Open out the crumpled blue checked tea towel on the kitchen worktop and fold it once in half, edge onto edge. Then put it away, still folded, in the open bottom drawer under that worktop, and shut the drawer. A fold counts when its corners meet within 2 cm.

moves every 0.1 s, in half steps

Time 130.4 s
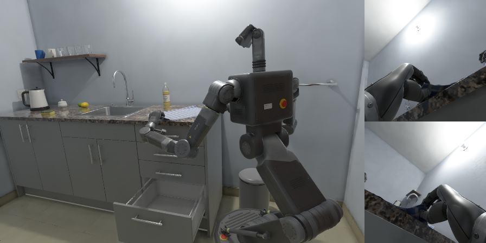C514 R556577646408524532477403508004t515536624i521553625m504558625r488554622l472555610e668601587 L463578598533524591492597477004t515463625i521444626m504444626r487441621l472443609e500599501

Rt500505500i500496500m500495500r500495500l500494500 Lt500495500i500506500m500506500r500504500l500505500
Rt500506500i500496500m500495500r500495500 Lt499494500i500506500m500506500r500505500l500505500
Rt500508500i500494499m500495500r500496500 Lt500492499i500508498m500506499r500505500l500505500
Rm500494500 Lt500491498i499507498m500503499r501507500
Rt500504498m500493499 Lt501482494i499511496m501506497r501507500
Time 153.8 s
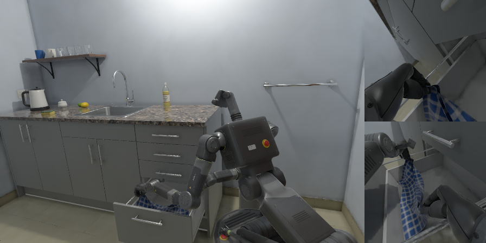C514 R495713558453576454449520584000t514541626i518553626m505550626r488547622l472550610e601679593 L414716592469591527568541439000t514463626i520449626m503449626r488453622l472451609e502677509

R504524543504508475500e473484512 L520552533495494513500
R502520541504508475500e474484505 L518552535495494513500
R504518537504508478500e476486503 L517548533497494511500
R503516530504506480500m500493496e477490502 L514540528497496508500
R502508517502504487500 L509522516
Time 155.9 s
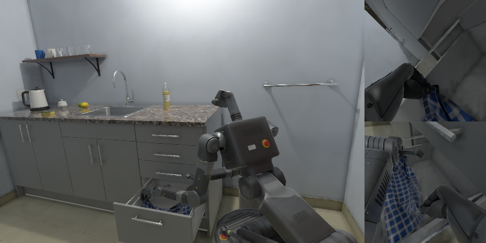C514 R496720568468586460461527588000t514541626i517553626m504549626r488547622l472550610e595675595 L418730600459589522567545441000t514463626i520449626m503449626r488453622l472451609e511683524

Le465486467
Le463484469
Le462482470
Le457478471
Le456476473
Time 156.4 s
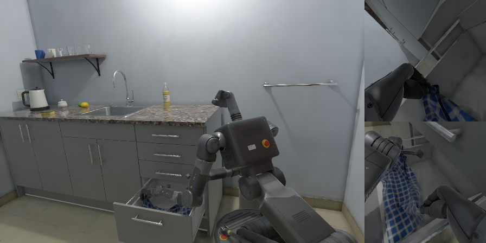C514 R496720568468586460461527588000t514541626i517553626m504549626r488547622l472550610e595675595 L418730600459589522567545441000t514463626i520449626m503449626r488453622l472451609e502679516

Le453474475
Le452470477
Le447468478
Le444464483
Le441460486
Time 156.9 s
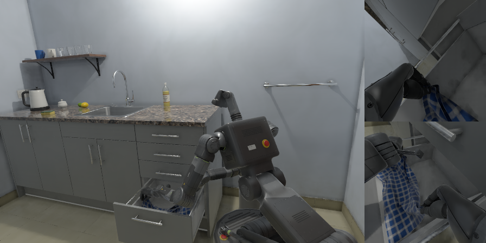C514 R496720568468586460461527588000t514541626i517553626m504549626r488547622l472550610e595675595 L418730600459589522566545440000t514463626i520449626m503449626r488453622l472451609e491672510

L501494501e441456492
Le439452496
Le440450503
Le443450509
Le446450515
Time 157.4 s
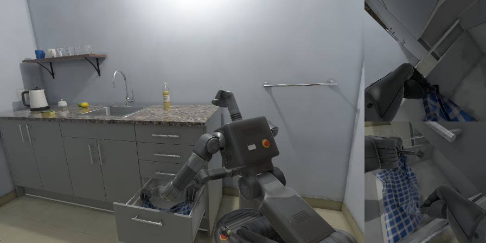C514 R496720568468586460461527588000t514541626i517553626m504549626r488547622l472550610e595675595 L418730600459588522566546441000t514463626i520449626m503449626r488453622l472451609e477660509

Le448452517
Le452454522
Le459458524
L501496499
L501496499
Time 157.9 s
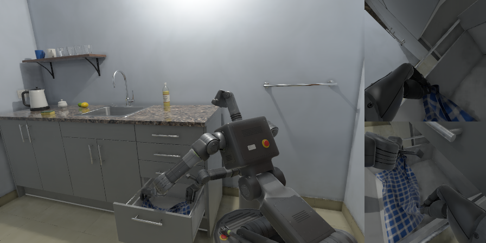C514 R496720568468586460461527588000t514541626i517553626m504549626r488547622l472550610e595675595 L418730600459588522566546441000t514463626i520449626m503449626r488453622l472451609e466650513

hold
hold
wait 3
R501496501501500504500 L505508512500496500500
R503496503503500506500 L509522524501494501500
R503498503504502507500 L514530536503494500500e521540543
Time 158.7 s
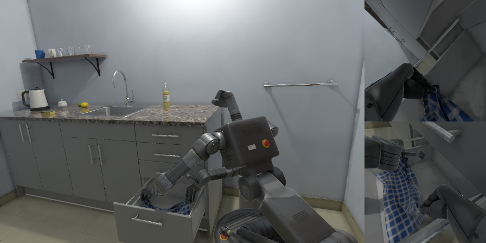C514 R496720568467586460460525588000t514541626i517553626m504549626r488547622l472550610e596675595 L419732602459589521568545442000t514463626i520449626m503449626r488453622l472451609e468653516

R501496504502502509500 L511530536503494500500e521538546
R501496504502500509500 L511530536503492500500e522536548
R503496506501500507500 L513532535503492500500
R504498504503500506500 L513528532503494500500
R503496503501502504500 L510524529503496500500
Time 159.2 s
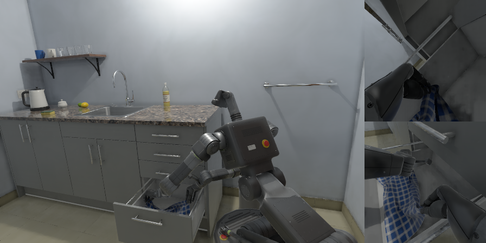C514 R496719570461584462459521589000t514541626i517553626m504549626r488547622l472550610e598677596 L421740611458588521571547447000t514463626i520449626m503449626r488453622l472451609e473661526

R503498503501502504500 L509524524504496499500
L509524524
R503498503501500504500 L507522523503496500500
R501496501 L509522524503496500500
R503498503503502503500 L507522523506496500500
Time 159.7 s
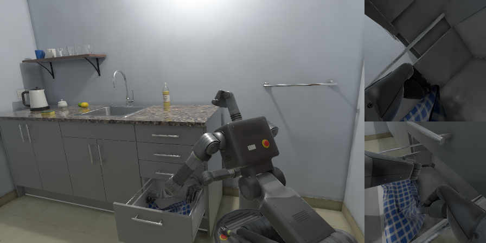C514 R496719570459583463459519589000t514541626i517553626m504549626r488547622l472550610e599677596 L423747617458588522573547451000t514463626i520449626m503449626r488453622l472451609e479667535

L507522526
R503500503500502503500 L506522522503498500500
R503498503500500503500 L508516520503496500500
L507508510
R500496500501500501500 L504500504
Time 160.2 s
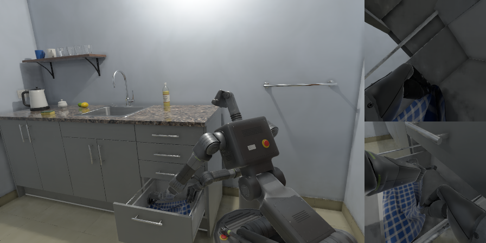C514 R496720571457583464460518590000t514541626i517553626m504549626r488547622l472550610e600677596 L425753622457587524574549454000t514463626i520449626m503449626r488453622l472451609e485670544

hold
hold
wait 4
R501494499500502508500 L503500506505496493500
R500492497501504516500 L504506510508492488500
R502492496499506520500 L506508516511490485500
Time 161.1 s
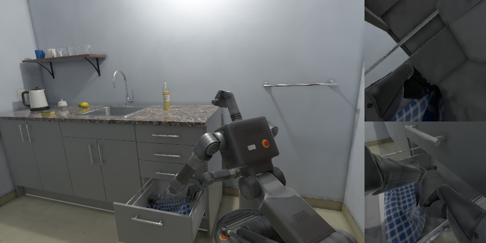C514 R496719571452581465460516591000t514541626i517553626m504549626r488547622l472550610e602678596 L425753623460588525577547457000t514463626i520449626m503449626r488453622l472451609e485670546

R499490496500506521500 L508508515509490486500
R499490496500506521500e517506498 L506508516511488485500
R499492496500504521500 L506508513511488485500
R499492499500504521500 L506508513511488485500
R500492497499504520500 L505506512508490488500
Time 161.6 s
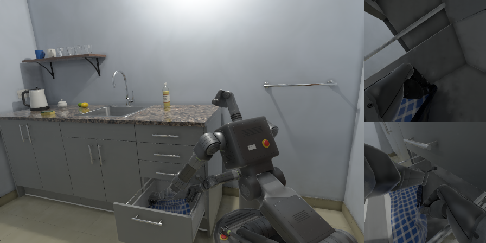C514 R494717570438571468462509592000t514541626i517553626m504549626r488547622l472550610e606680594 L427757627469591529586539468000t514463626i520449626m503449626r488453622l472451609e489670553

hold
R501496499500502506500 L503498503502498496500
hold
hold
hold
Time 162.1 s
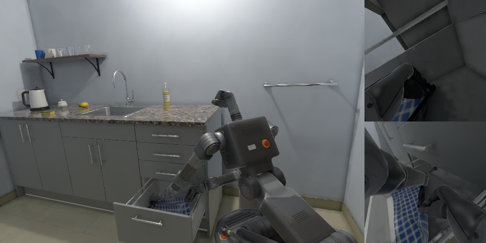C514 R494716570434568469463507593000t514541626i517553626m504549626r488547622l472550610e608681593 L427758628472591530588536471000t514463626i520449626m503449626r488453622l472451609e490670555

hold
hold
L501494499
hold
hold
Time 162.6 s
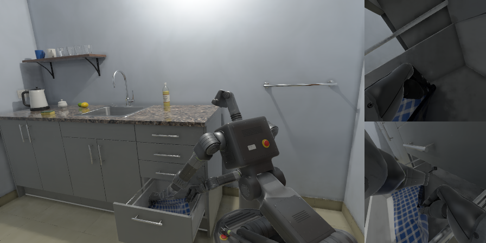C514 R494716570434568468463507593000t514541626i517553626m504549626r488547622l472550610e608681593 L427758628472591530588536471000t514463626i520449626m503449626r488453622l472451609e489670555

L501494499
hold
hold
R500498503 L503494497501500501500t503475490i499512495m501505497r500499500l500499500
R498500504 Lt502488495i500502498m501497498r499492501l498493501
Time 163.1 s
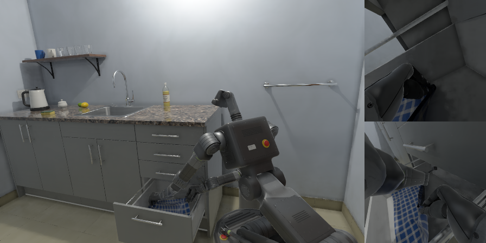C514 R494716570434568468463507593000t514541626i517553626m504549626r488547622l472550610e608681593 L427757628472591530588537471000t514463626i520449626m504449626r488452622l472450609e489670554

R500500506 L503492497501500504500t502503498i501489501m500487500r500487501l499485500
R500500506 L504492499t501509499i501485501m500487500r500484500l500482500
R498500507 L504492499t501511499i501485498m500488500l501489499
R498500507 L504492499501498501500t500508500i500492498m500495499l501495499
R498498507 L504490499t500502500i500498499m500499500
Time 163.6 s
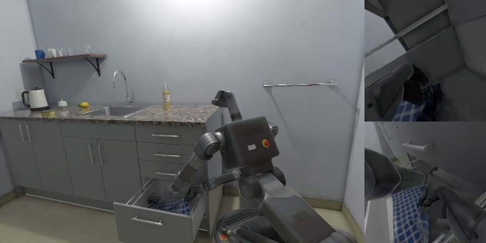C514 R493717572434568468463507593000t514541626i517553626m504549626r488547622l472550610e607681594 L428756628470590531588539472023t515472624i521434625m504434625r487435622l472433609e489670553

R500500506 L506490497501498504500l501499500
L503484497503500506500
R501500501 L504480496504498510500
R501498501 L503474497505498512500
L504470496505498514500
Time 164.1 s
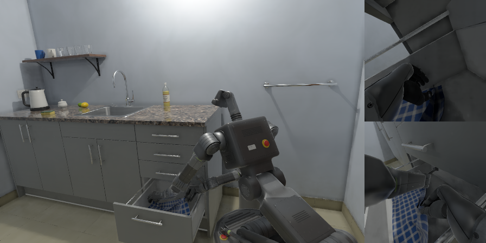C514 R493718573434568468463507593000t514541626i517553626m504549626r488547622l472550610e607681594 L428753627465588533586544474023t515472624i521434625m504434625r487434622l473431609e489671550

R501498501 L502468493506498516500
L503470489506496516500
L502470479505498512500
L501468472504498507500e481494455
L500470462
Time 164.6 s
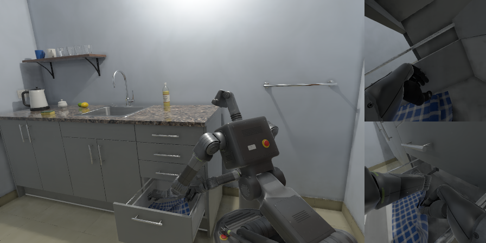C514 R493718573434568468463507593000t514541626i517553626m504549626r488547622l472550610e608681594 L428746624455582535581554478022t515472624i521434625m504434625r487434622l473431609e487672542

L503474465
L501482475501500501500
hold
L501496499
hold
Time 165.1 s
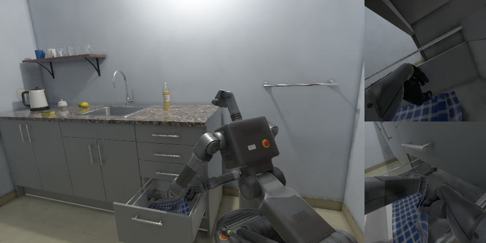C514 R493718573434568468463507593000t514541626i517553626m504549626r488547622l472550610e608681594 L428743619454581536581555478022t515472624i521434625m504434625r487434622l473431609e484671535

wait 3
L500498500
hold
L501498499
hold
hold
L500496500
L499494487500502500500t500506500i500495500m500494500r500494500l500494500
L497488464500506500500t500512500i500489500m500488500r500489500l500489500
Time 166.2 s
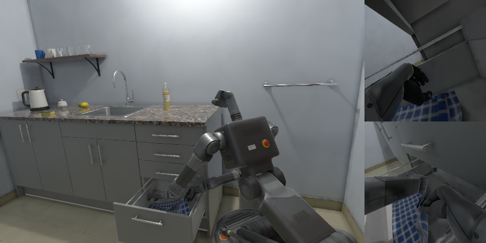C514 R493718573434568468463507593000t514541626i517553626m504549626r488547622l472550610e608681594 L428743619454581536581555478025t515473624i521433625m504433625r487433622l473430609e484670534

L494482440500508500500t500514500i500487500m500487500r500486499l500489500
L495476426503510500500t500509500m500491500l500492500
L498472423503512500500r500495500
L503466424501514499500l500498500
L507464439500518494500e461442430
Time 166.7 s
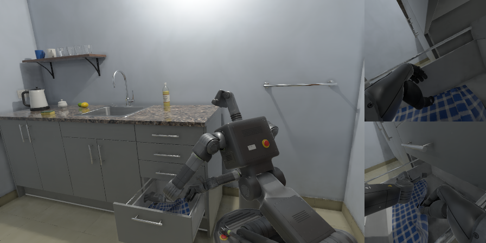C514 R493718573434568468463507593000t514541626i517553626m504549626r488547622l472550610e608681594 L427738602458581541579555471051t515486624i521420625m504420626r487419622l473418609e477663516

L509468454499528487500
L510470466499536484500
L513470472499538482500
L515466475499538482500
L518462478499538482500
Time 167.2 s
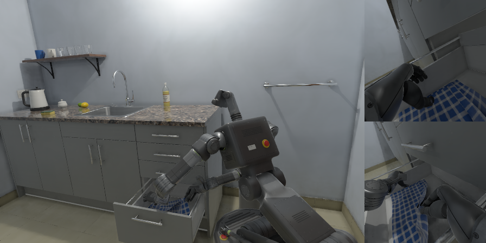C514 R493718573434568468463507593000t514541626i517553626m504549626r488547622l472550610e608681595 L431731594481585549574545450051t515487624i521420625m504420626r487419622l473418609e468647503

L518464481498532486500
L512474486499522490500
L507484493499514493500
L517488509502512493500e509508489
L519488515503512494500e535538473
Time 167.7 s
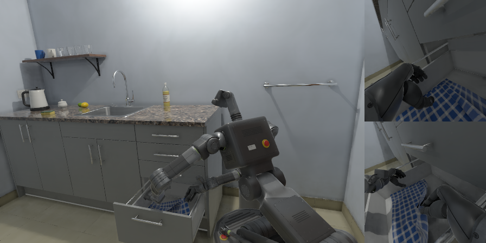C514 R493718573434568468463507593000t514541626i517553626m504549626r488547622l472550610e608681595 L435726592498587550567538436051t515487624i521420625m504420626r487419622l473418609e464638499

L509490498500508494500e560560453
L492494483494504497500e577572454
L494494484493504498500e586580467
L501484489500508497500e592582479
L511472485503520492500e566554486
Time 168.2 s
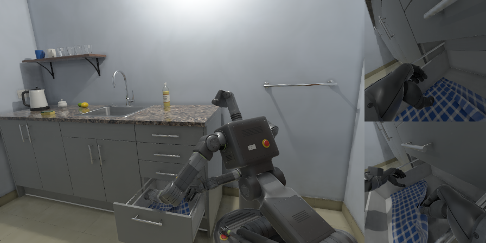C514 R493718573434568468463507593000t514541626i517553626m504549626r488547622l472550610e608680595 L435725590504588547565534431051t515487624i521420625m504420626r487419622l473418609e482655490

L516462480502532487500
L521458481499538484500
L523462481499538482500
L523466484499538482500
L525470486499538482500
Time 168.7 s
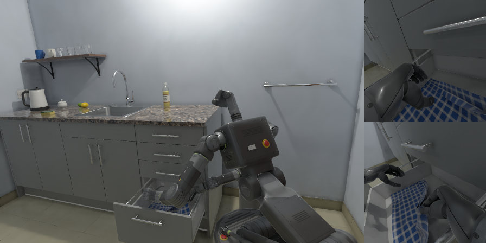C514 R493718573434568468463507593000t514541626i517553626m504549626r488547622l472550610e608680594 L441717585529586543546527416051t515487624i521420625m504420626r487419622l473418609e483655489

L527476488496538484500
L530480491492538485500
L533482492489538488500
L533484494489540491500
L537488496489540491500
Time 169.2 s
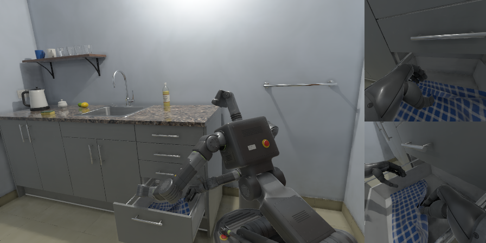C514 R493718573434568468463507593000t514541626i517553626m504549626r488547622l472550610e608680594 L449713582550583525519517403051t515487624i521420625m504420626r487419622l473418609e475650493

L537490499489540491500
L540492499488540490500
L540492499488540490500e481506544
L541494500489538491500
L542494502489540491500
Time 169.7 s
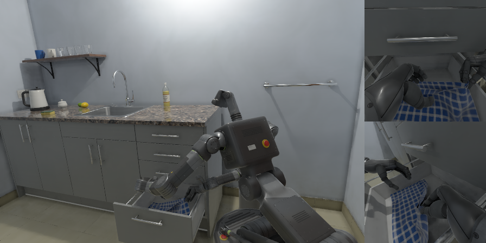C514 R493718573434568468463507593000t514541626i517553626m504549626r488547622l472550610e608681594 L459712581560580498487508401051t515487624i521420625m504420626r487419622l473418609e470650503

L541494500489540491500
L541494500489540491500
L541496500489538491500
L542494502489538491500
L535494500490530492500
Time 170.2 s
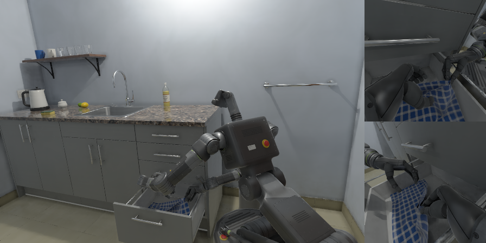C514 R493718573434568469463507593000t514541626i517553626m504549626r488547622l472550610e608681595 L469711580561573471456501410051t515487624i521420625m504420626r487419622l473418609e467652514

L525494501493522495500
L516496499497512497500
L507496499499506499500
L501498499
hold
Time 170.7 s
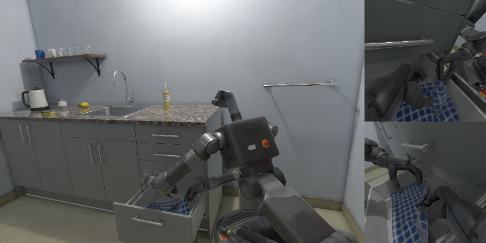C514 R493718573434568468463507593000t514541626i517553626m504549626r488547622l472550610e608681595 L472711580559571462446500416051t515487624i521420625m504420626r487419622l473418609e467653518

hold
L515504502501504501500
L530512503503508503500
L540518502504512504500
L540520502503512506500
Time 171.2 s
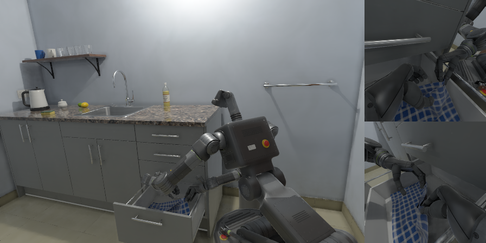C514 R493718573434568468463507593000t514541626i517553626m504549626r488547622l472550610e608681595 L476713580557572460443500418051t515487624i521420625m504420626r487419622l473418609e468654518

L538520500504512504500
L535520500504512504500
L529518496
L522516494
L516516491
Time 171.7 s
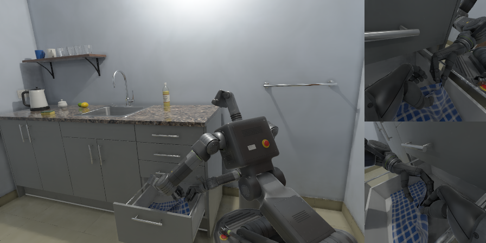C514 R493718573434568468463507593000t514541626i517553626m504549626r488547622l472550610e608681595 L483718580552574458436500423051t515487624i521420625m504420626r487419622l473418609e470656518

L515516489
L515514489
L515514489
L513514491
L512514492
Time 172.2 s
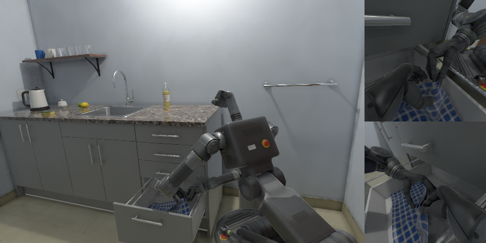C514 R493718573434568468463507593000t514541626i517553626m504549626r488547622l472550610e608681594 L486723577552574458437500423051t515487624i521420625m504420626r487419622l473418609e472658516

L507508493
L504502496
hold
hold
L501498499t500494500i500505500m500505500r500505500l500505500
L503500497
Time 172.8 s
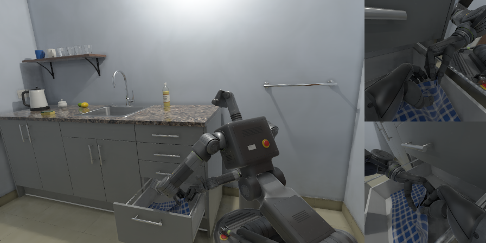C514 R493718573434568468463507593000t514541626i517553626m504549626r488547622l472550610e608681594 L487724576552574458437500423046t515484624i521423625m504422626r487421622l473420609e472658516

L503502497i500505500m500505500r500505500l500505500
L504502499t500496500i500504500m500506500r500506500l500505500
Lt500496500i500504500m500505500r500506500l500505500
Lt500496500i500504500m500506500r500506500l500505500
L501496499t500496500i500504500m500506500r500506500l500505500
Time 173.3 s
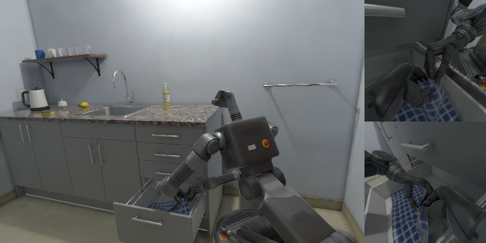C514 R493718573434568468463507593000t514541626i517553626m504549626r488547622l472550610e608681594 L488725576552574458437500423032t515478625i521429625m504431626r487430622l472428609e472658516

Lt500495500i500504500m500506500r500506500l500505500
Lt500495500i500504500m500506500r500506500l500505500
Lt500495500i500504501m500506500r500506500l500505500
Lt500495500i500504501m500506500r500506500l500505500
Lt500495500i500505500m500506500r500506500l500505500
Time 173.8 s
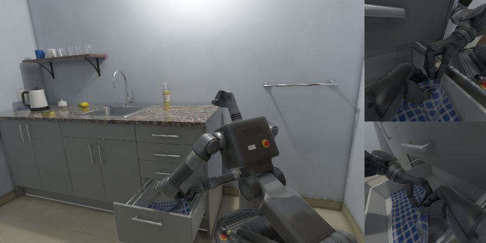C514 R493718573434568468463507593000t514541626i517553626m504549626r488547622l472550610e608681594 L488725576552574458437500423017t515470625i521435626m504440626r487440622l472436609e472658515

Lt500495500i500507500m500506500r500506500l500505500
Lt500495500i500507500m500506500r500506500l500505500
Lt500495500i500507500m500506500r500506499l500505500
Lt500494499i500508499m500506499r500506499l500505500
Lt500494499i500507499m500506499r500506500l500506500
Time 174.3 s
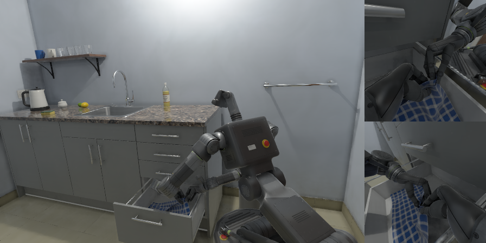C514 R493718573434568468463507593000t514541626i517553626m504549626r488547622l472550610e608681595 L488725576552574458437500423001t515464625i521446626m504450626r487449621l472444609e472658515

Lt500495500i500506499m500505500l500506500
Lt500494500i500506499l501506500
Lt500496499i500503499m500502499
Lt501486495i499508497m501505497
Lt502478492i499512495m501507496
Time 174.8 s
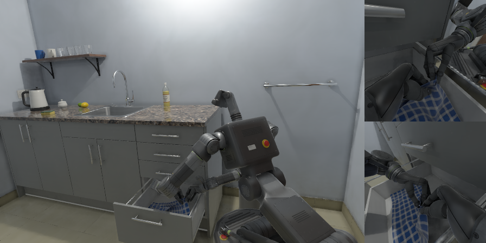C514 R493718573434568468463507593000t514541626i517553626m504549626r488547622l472550610e608681595 L488725576552574458437500423000t515465626i521450625m504451626r487453622l473451609e472658515

Lt503472490i499513495m501508496
Lt502472489
Li497512495
hold
Lt502473489
hold
hold
Li497513494
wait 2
